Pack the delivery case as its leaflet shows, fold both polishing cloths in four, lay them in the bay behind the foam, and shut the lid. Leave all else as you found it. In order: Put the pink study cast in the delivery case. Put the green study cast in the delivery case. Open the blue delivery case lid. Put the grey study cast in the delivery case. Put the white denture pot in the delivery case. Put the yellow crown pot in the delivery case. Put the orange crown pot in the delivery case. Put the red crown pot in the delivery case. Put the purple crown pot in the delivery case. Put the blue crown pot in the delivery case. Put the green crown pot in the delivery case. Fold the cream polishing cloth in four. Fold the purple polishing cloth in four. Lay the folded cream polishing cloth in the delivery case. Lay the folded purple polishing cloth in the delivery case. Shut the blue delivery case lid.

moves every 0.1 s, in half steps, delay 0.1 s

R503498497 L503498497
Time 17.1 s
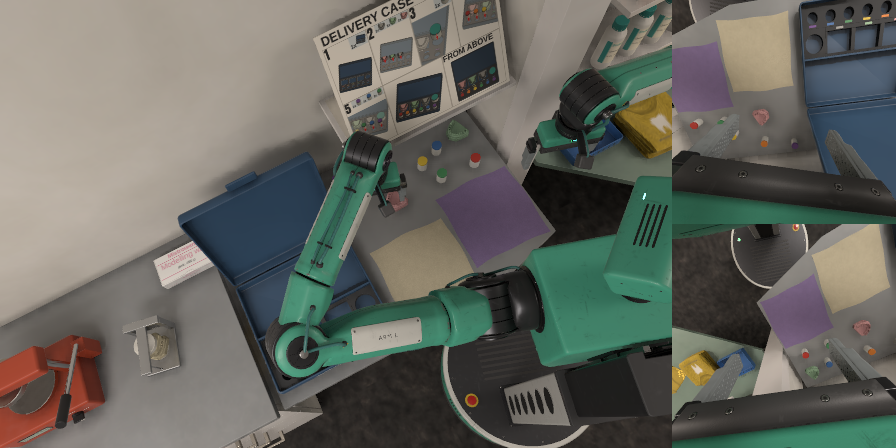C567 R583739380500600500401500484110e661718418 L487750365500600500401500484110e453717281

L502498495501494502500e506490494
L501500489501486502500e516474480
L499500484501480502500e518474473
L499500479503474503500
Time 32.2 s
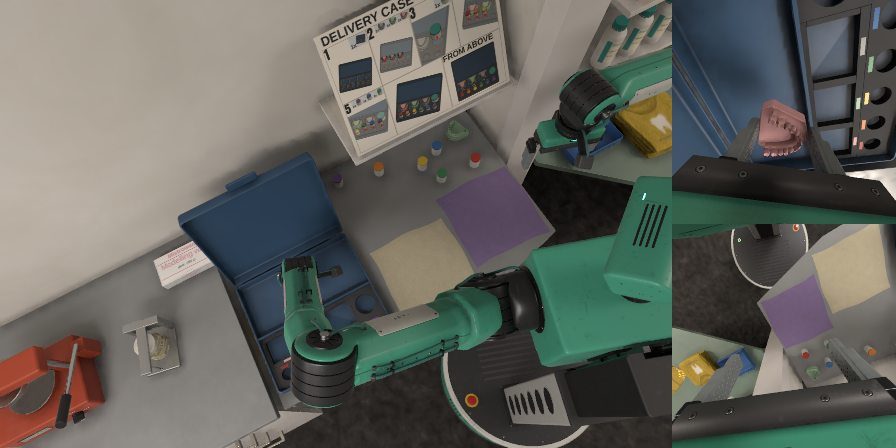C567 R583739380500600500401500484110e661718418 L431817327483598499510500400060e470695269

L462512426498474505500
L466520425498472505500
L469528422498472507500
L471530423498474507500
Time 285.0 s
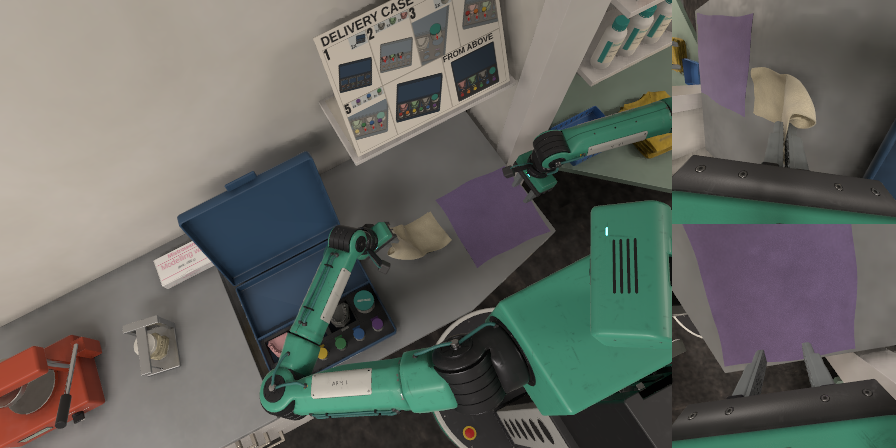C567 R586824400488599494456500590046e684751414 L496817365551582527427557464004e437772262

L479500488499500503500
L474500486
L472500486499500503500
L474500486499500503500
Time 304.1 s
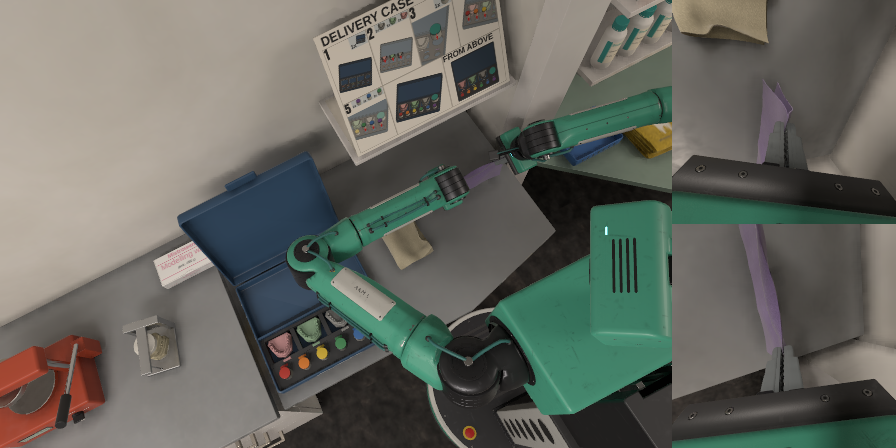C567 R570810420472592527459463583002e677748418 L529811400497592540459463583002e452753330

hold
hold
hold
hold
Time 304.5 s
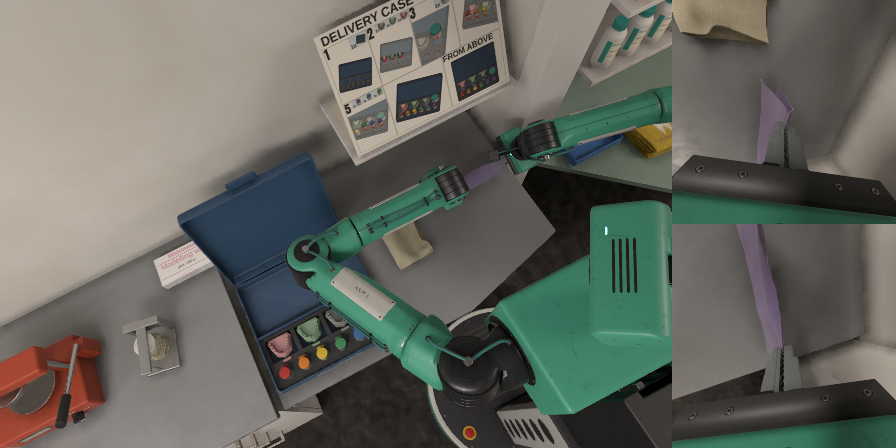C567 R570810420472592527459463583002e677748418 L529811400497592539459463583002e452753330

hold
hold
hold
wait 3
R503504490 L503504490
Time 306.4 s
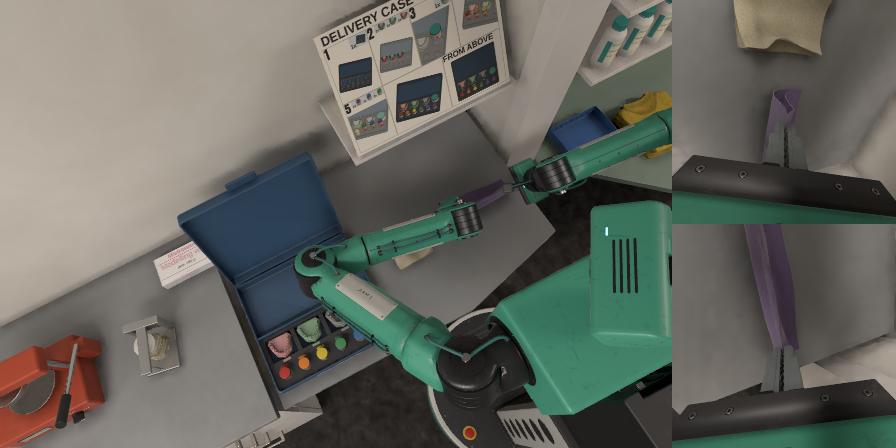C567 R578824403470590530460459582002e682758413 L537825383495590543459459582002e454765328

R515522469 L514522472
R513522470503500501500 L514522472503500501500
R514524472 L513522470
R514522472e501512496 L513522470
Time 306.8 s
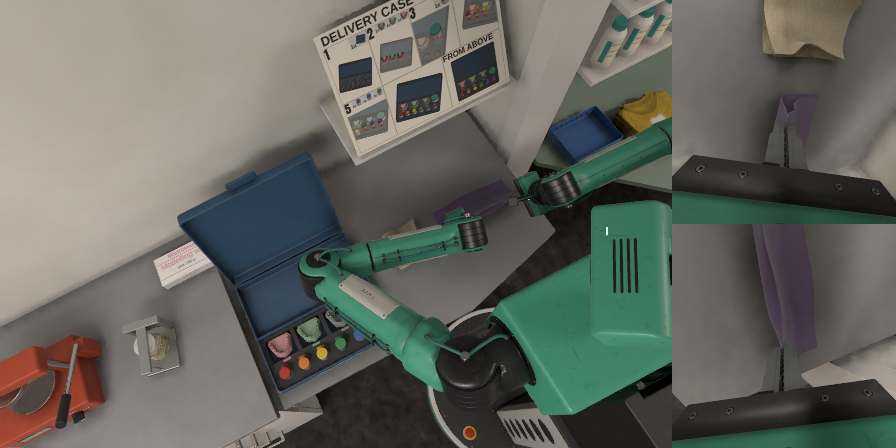C567 R581829398469590531460458581002e683761411 L540829378494590544459458581002e455767328

R511522471e499512496 L514524472
R512524473 L512526473
R512524475 L512524473
R509518478 L509518478
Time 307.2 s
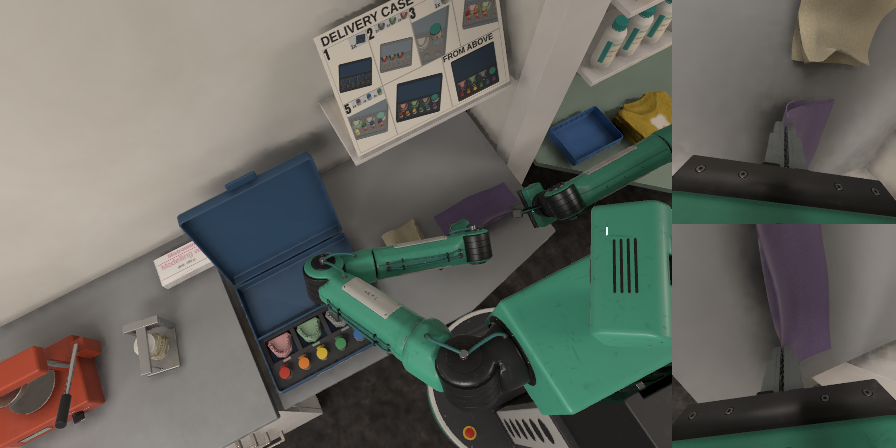C567 R584835391469590531460458581002e684765409 L543836371494590544460458581002e457774326

R507512483 L506512485
R503506490 L503506490
hold
hold
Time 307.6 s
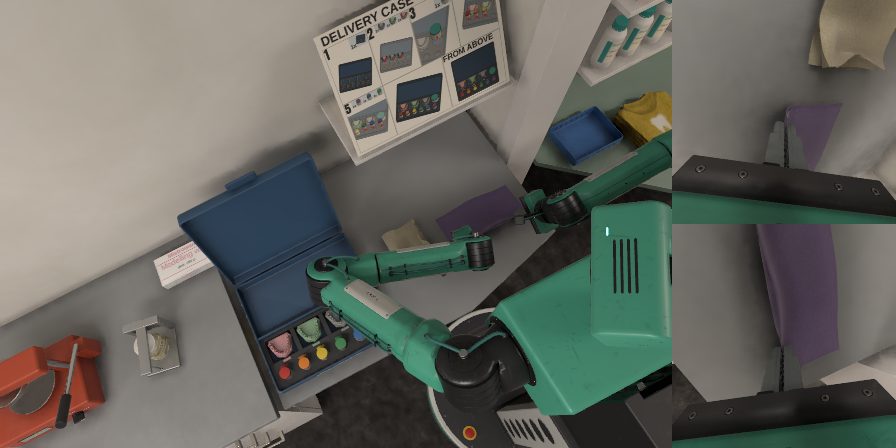C567 R585837389469590531460458582002e685767409 L544838369494590544459458581002e458776326

hold
R499498498500500500514 L501498497500500500514
R499496498500500500522 L501496497500500500522
R501496496 L501496496
R504494492 L501494491
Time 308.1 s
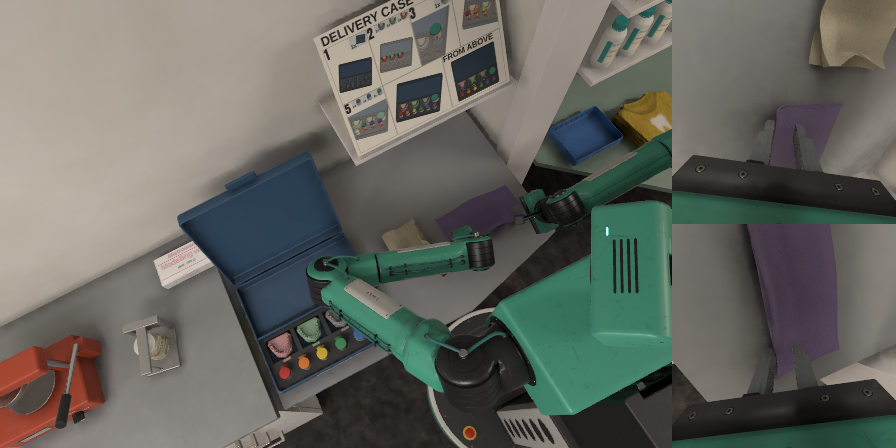C567 R585837389469590531460458582024e685767409 L544837369494590543459458581024e458776326

R506488485499500498500 L508482480
R507480478497500497500 L514470472497500499500
R509474478492500496500 L510468475495492498500
R513472483490500495505 L506470485492484494507
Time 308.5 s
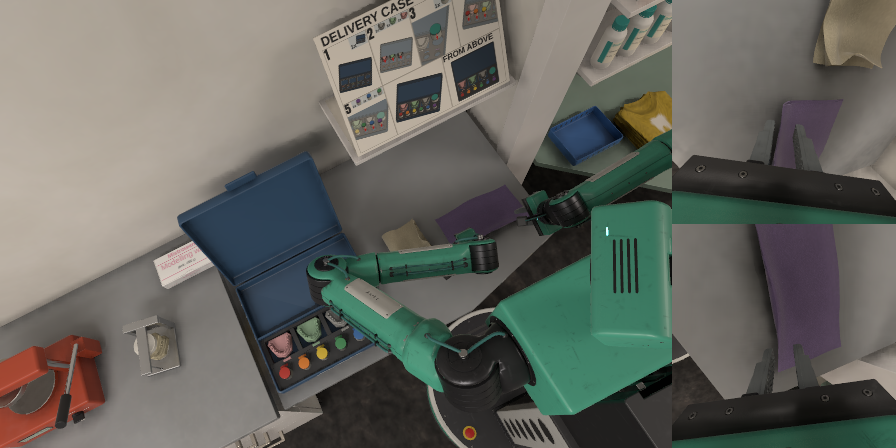C567 R586834386470591529460460582024e685767409 L546833365494590542459459581024e458775326

R519474493489500493500 L501474496489478493500e506494511
R523476505487500492505 L496478501487472494509
R527478516485500493500 L494480506487470494500
R531480523483500493505e535452492 L494482508487472492504
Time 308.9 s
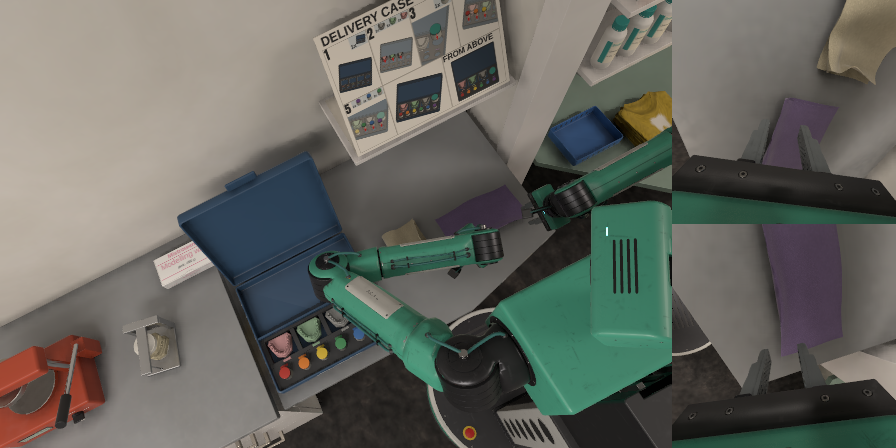C567 R591828386475595520458471586034e688761409 L546828365492594533442469575037e459775328

R534480526482500491500 L494484508487472492500
R537480527484500491505 L493488509489470493505
R538482525485500493500 L493492509489470493500
R539484522485500493500 L494494508489472491500
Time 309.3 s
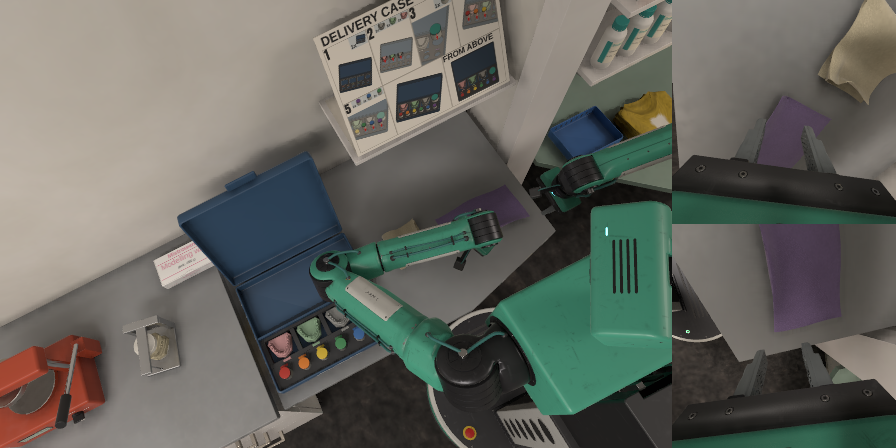C567 R599824392481598508456485589044e697751406 L545825367491597522425479562046e460776329

R537486521489500493500 L494496508491470493500
R536488517492500496500 L494498508496468495500
R536488517495500498500 L494500508499468496500
R536488517497500499505 L494500508498468494505
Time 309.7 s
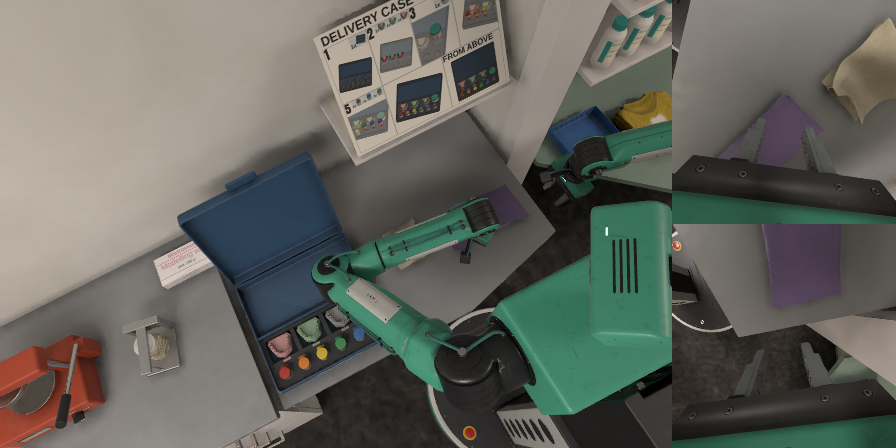C567 R608821398485599499456494590044e707745399 L543824370492599514410487541046e462780328

R536490517499500498500 L494500508498468494500e502506495
R538490517499500498497 L493500509499468496500
R539490516497500499500 L493502509499468496500
R539490516497500499500 L494502508498470494500
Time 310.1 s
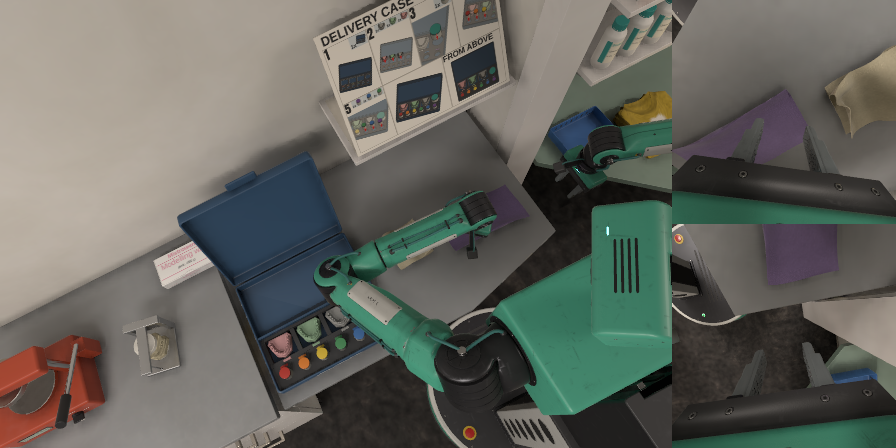C567 R617819402485599498456496590046e715742392 L542825372493599510402491517051e463782327

R539490514 L494502508498468494500
R539490514499500498500 L493506509499468496500
R541490515497500499500 L493506509499468496500
R541492515497500499500 L494506508499468496500
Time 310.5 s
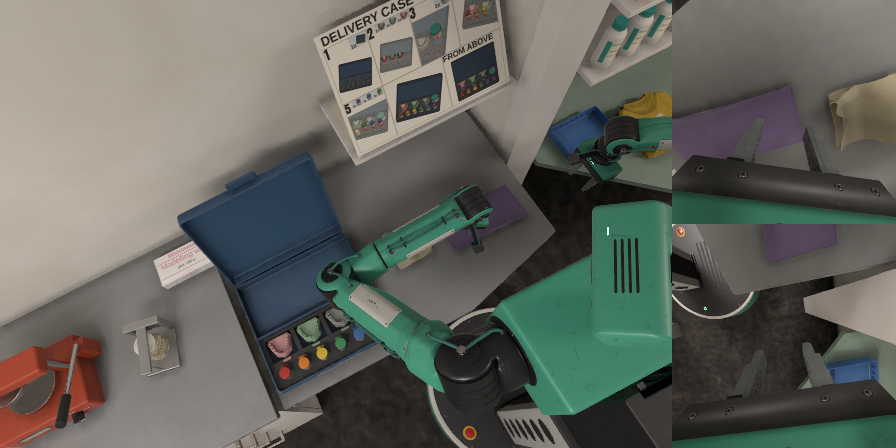C567 R626818406486599496456497590046e721739385 L541826375495600507400495493051e464785325

R541494513 L494508508499468496500
R542494511499500498500 L495512510498468494504
R544494510497500497500 L493514511498468494500
R542496511 L493514509499470496500
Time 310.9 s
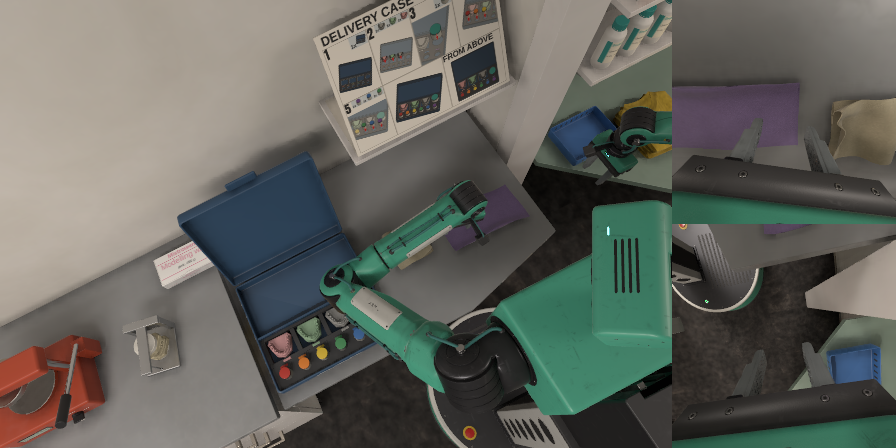C567 R636817409487599494456499590046e726736378 L540829377497600504405498468055e466789323

R532498508 L494512506501476497497
R523498505 L499508503501484497500
R511498501 L498504501499492498500
hold
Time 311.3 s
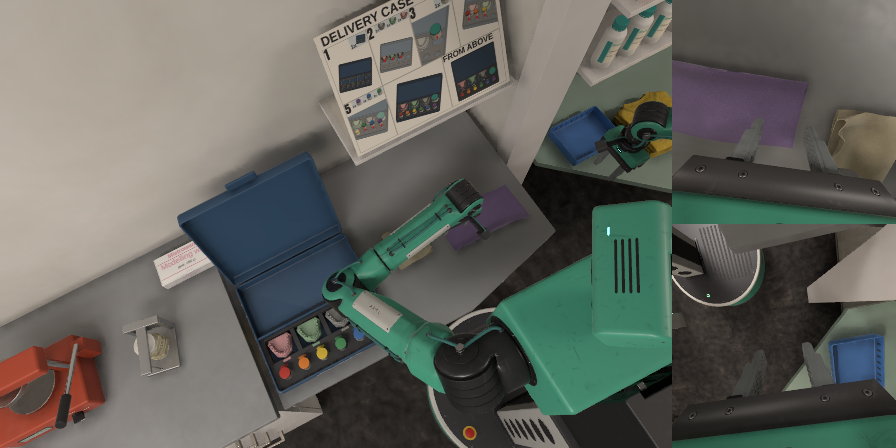C567 R641817411487599494456500590046e728735375 L539831379498600503410500456052e466791322

R499498498
hold
hold
hold
L497508497500500500503
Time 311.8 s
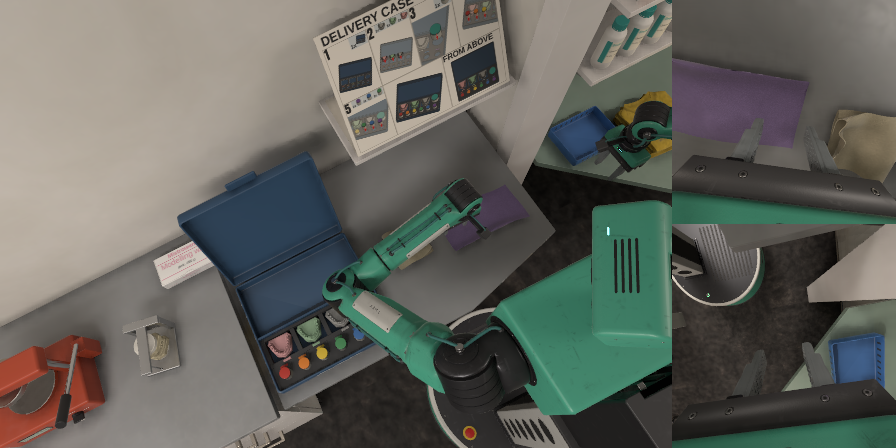C567 R642817411488599494456500590046e728735374 L539831379498600503410500456052e467791322

L493518498499500498496
L493528498e495502493
L492532496
L495528498498500501500
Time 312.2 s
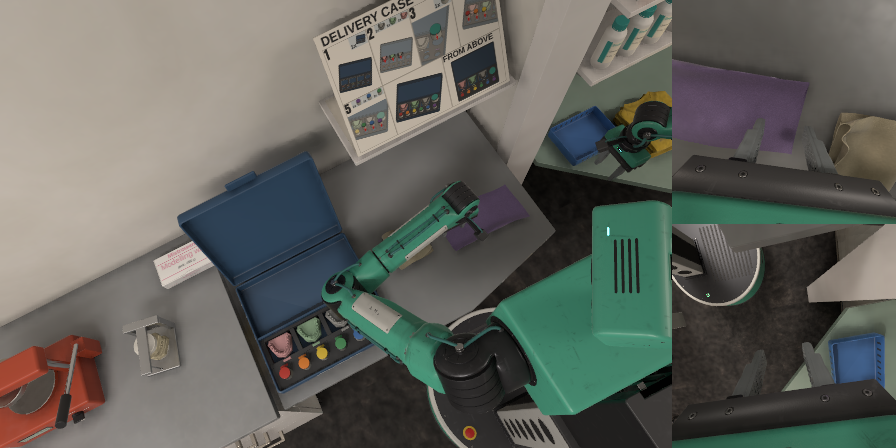C567 R641817411488599494456500590046e728735374 L538836379499600502410500456048e466792321

L497518497
L499508498
hold
hold
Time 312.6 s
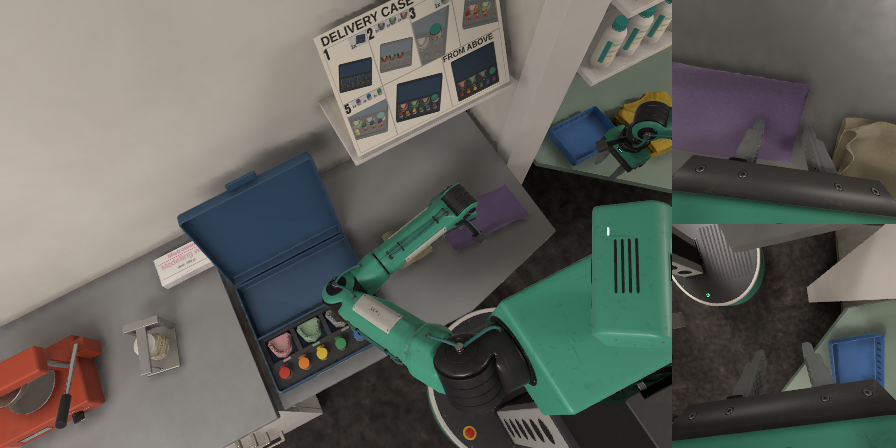C567 R641817411488599494456500590046e728735374 L537840379499600501410500456048e466793320

hold
L499500498
L499502498
L499504496
L499506496
L499506498502500499496
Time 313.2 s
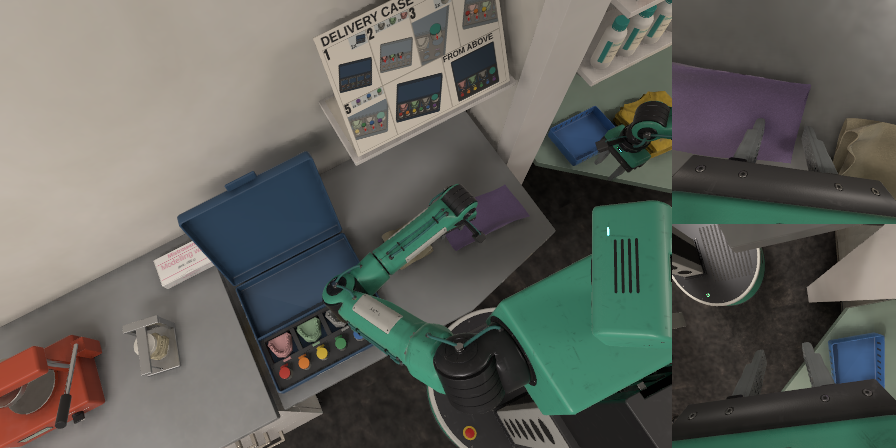C567 R641817411488599494456500590046e728735374 L537840379499600501410500456048e466793319

L502506499
L502506499500500500494
hold
L501506497498500501494
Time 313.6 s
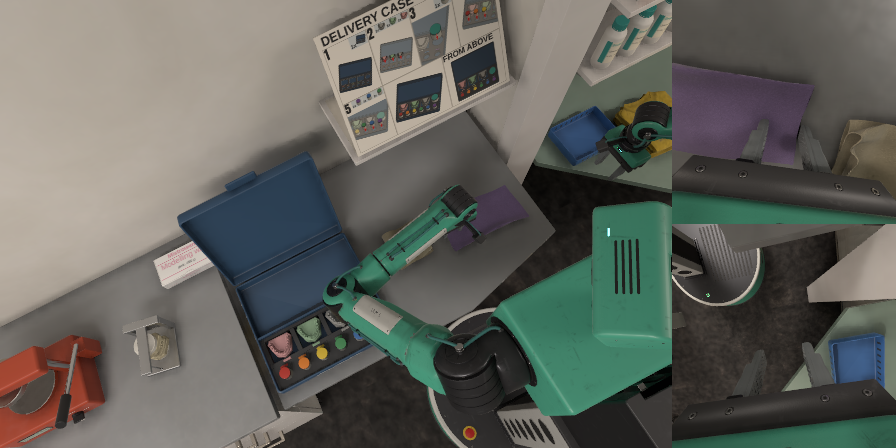C567 R642817411488599494456500590046e728735374 L538841379500600502410501456038e466794319

L502506499
L502504499499500503496
hold
L502506499501500502495
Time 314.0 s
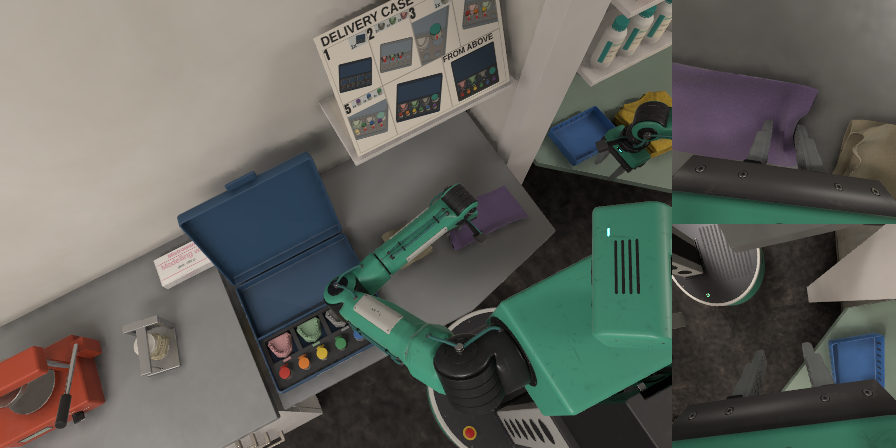C567 R641817411488599494456500590046e728735374 L539841380500600502410500456028e467794320

L504504499
L503504497500500500496
L504504499
L504506499500500500495
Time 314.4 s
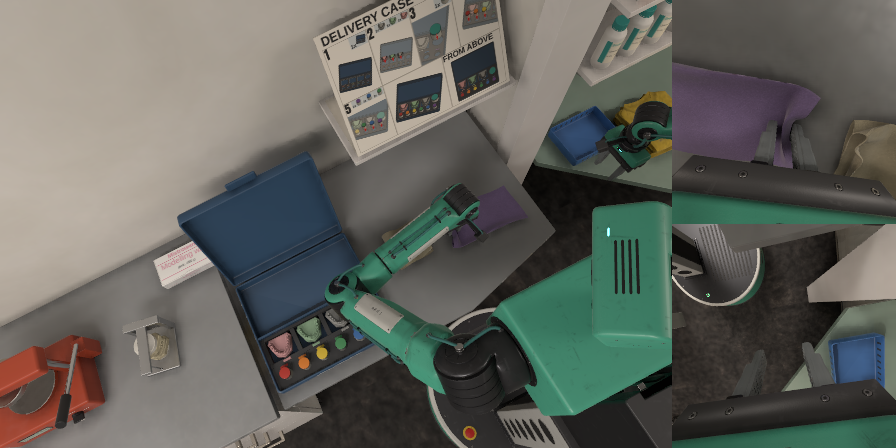C567 R641817411488599494456500590046e728735374 L539841380500600502410500456018e468794321

L504504499
L504504499501500502496
hold
L504506499500500500496
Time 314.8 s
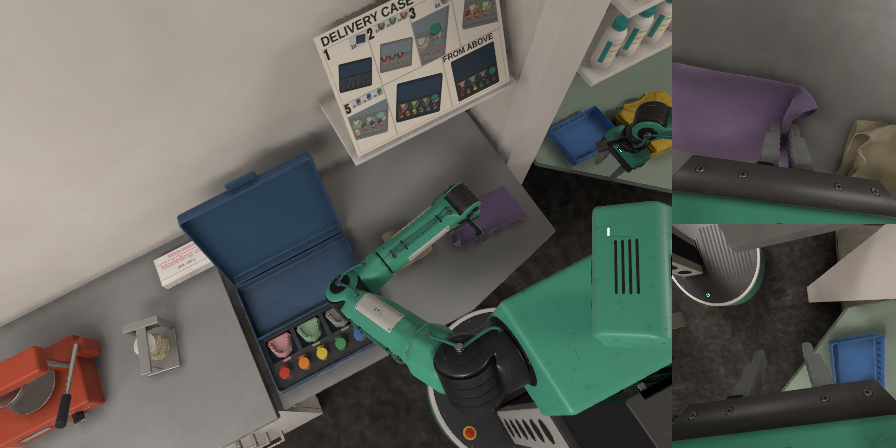C567 R641817411488599494456500590046e728735374 L540841381499600502410500456010e468794321

L504504499
L504504499
L504506499
hold
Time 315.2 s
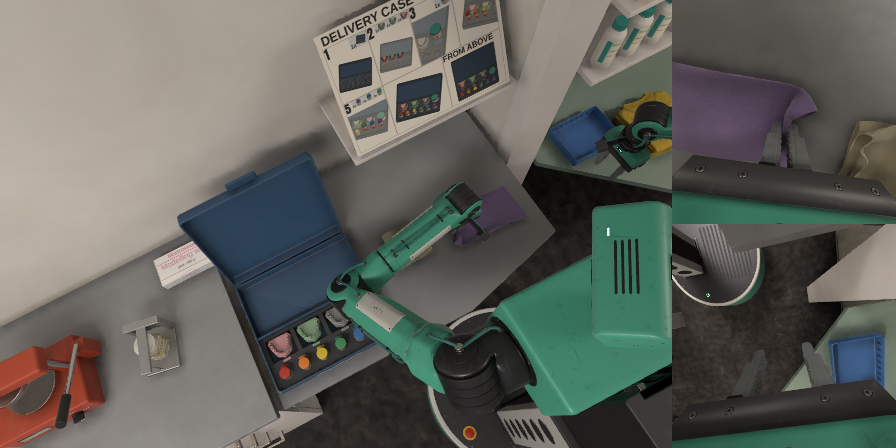C567 R641817411488599494456500590046e728735374 L541841381499600502410500456008e469794322

L501504497
hold
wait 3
L499496498501500497500
L499486498502500495500
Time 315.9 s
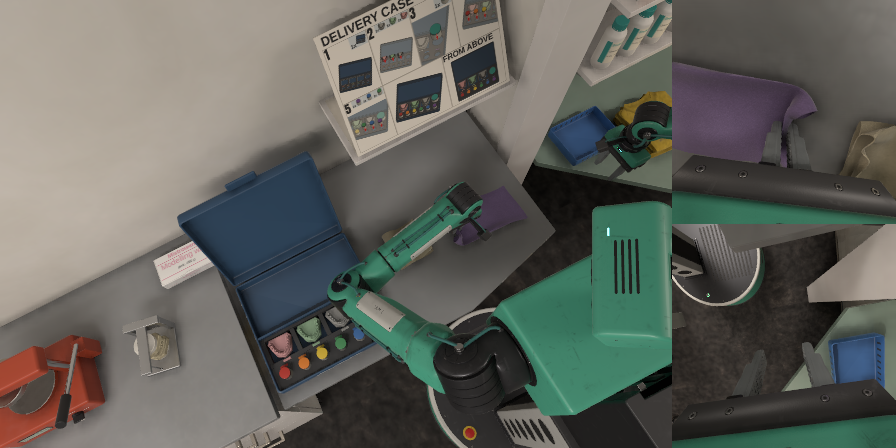C567 R641817411488599494456500590046e728735374 L541841381499600502410500456008e469794322

L499474498503500490500
L499466496504498488500
L499464496507498485500
L501466496509500484500
